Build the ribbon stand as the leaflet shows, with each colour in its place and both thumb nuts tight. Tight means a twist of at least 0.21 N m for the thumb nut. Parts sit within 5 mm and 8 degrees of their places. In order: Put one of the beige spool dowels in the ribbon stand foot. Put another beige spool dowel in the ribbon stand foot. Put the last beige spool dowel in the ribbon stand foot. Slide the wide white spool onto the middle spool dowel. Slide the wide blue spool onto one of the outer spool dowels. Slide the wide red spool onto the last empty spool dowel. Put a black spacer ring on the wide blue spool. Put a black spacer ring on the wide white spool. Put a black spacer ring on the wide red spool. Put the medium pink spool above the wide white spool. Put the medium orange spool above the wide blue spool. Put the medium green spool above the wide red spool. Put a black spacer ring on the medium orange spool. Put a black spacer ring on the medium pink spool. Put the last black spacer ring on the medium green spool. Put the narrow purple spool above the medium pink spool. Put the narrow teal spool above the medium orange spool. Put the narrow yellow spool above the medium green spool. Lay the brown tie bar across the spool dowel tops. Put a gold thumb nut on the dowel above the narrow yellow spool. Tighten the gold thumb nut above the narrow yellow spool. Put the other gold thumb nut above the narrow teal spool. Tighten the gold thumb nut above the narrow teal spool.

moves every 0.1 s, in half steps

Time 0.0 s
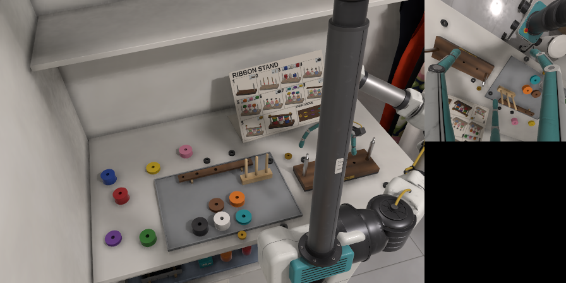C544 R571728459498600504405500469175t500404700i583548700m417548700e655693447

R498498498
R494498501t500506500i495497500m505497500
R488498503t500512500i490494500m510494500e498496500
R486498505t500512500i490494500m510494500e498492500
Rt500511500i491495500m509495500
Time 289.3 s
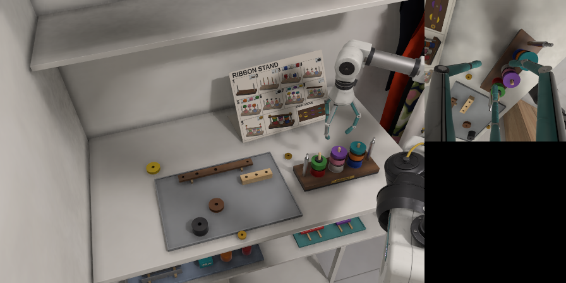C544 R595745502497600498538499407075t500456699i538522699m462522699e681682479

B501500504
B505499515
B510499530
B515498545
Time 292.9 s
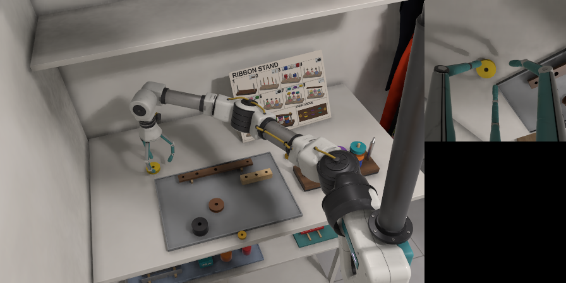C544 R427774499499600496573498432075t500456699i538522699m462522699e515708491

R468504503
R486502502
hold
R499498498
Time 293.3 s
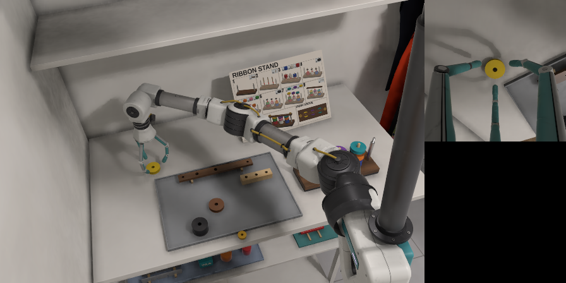C544 R422775500498600496573499432075t500456699i538522699m462522699e510707487

hold
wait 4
R503494495
hold
hold
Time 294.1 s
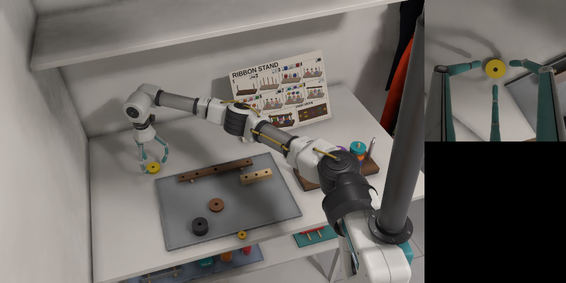C544 R422775500498600497573500432075t500456699i538522699m462522699e510707487

hold
hold
R503516495
R504530493
R504534493
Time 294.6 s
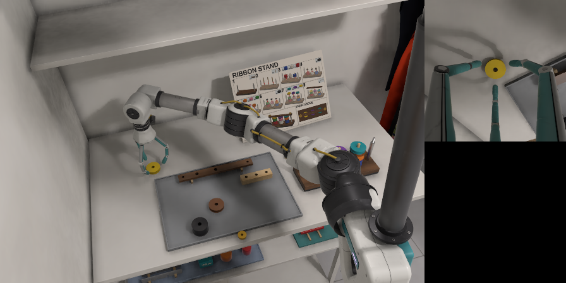C544 R422777499498600497573500432075t500456699i538522699m462522699e510708487

R503522495
hold
hold
R503498497
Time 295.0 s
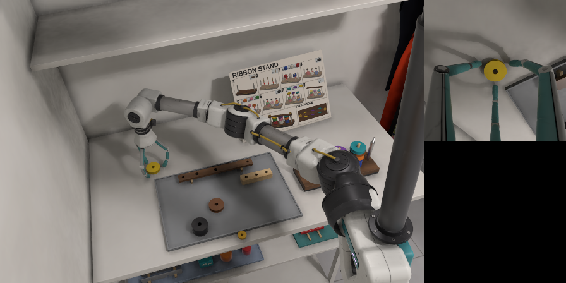C544 R422781499498600497573499432075t500456699i538522699m462522699e511709487

hold
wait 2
R504498501t500505500i495497500m505497500
R504500501t500511500i490494500m510495500
R504500501t500512500i490494500m510494500
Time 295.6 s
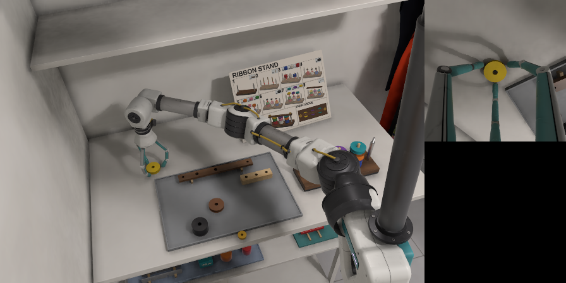C544 R422781499498600497573500432059t500465699i531518699m469518699e511710487

Rt500503500i495497500m505497500
Rt500510498i487492497m513492497
R504496499t500518495i477487493m523487493
R504490499t500522494i472485491m528485491
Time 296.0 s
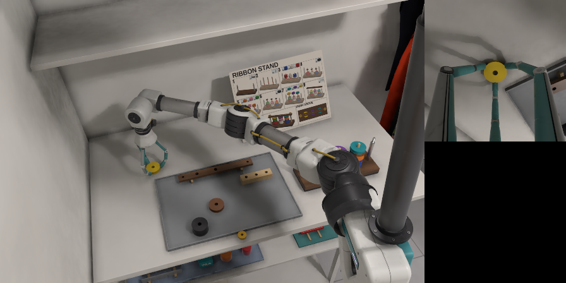C544 R422781499498600497573500432049t500470698i527516699m474515699e511710487

R505482494
R513468475500498500500i473484491m527484491
R526458453500496500500t500519496
R540450425500490500500i474484491
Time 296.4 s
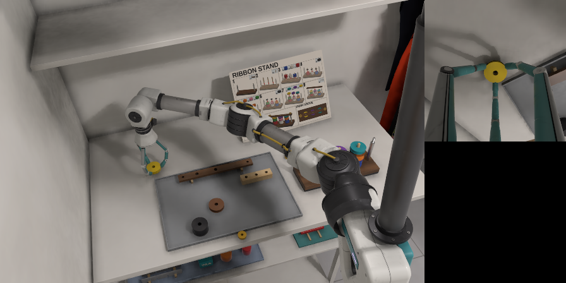C544 R425777495498600497574500433048t500470698i527516699m474516699e513709489

R552446407500486500500
R558444393500484500500t500518496i475485492m525485492
R559442389499484498500t500517496i476486493m524486493
R561442388498484499500i477487493m523486493
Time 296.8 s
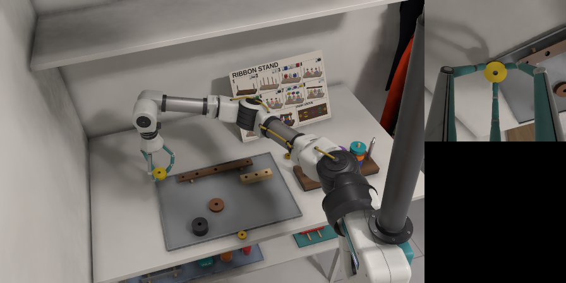C544 R434768479497600498580501440048t500470698i527516699m474515699e521708495

R559444389498482499500t500516496m522487493
R559444389498482499500
R561444388499482498500i478487493
R561444388499484498500
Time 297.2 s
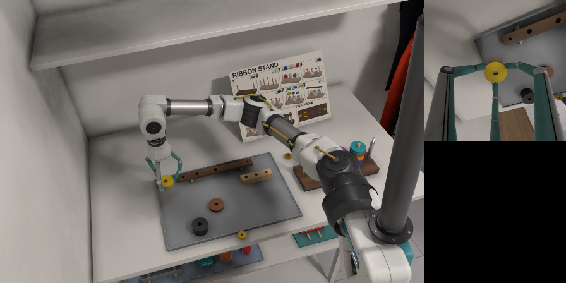C544 R444759461498600497586501448049t500470698i527516699m474516699e524707497

R561444388499484498500
R559442389498484499500e488486495
R557444389498482499500i477487493m523486493e486472494
R557444389499482498500e481458491
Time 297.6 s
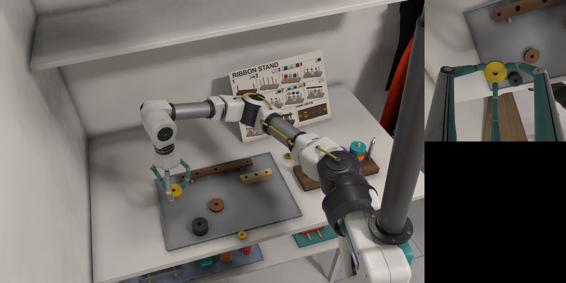C544 R454751443498600497590501457048t500470698i527516699m474516699e522705496

R557444391499482498500e478452488
R555444392499484498500e475450485
R555446398499486498500e476450484
R549452412499490498500e479458485
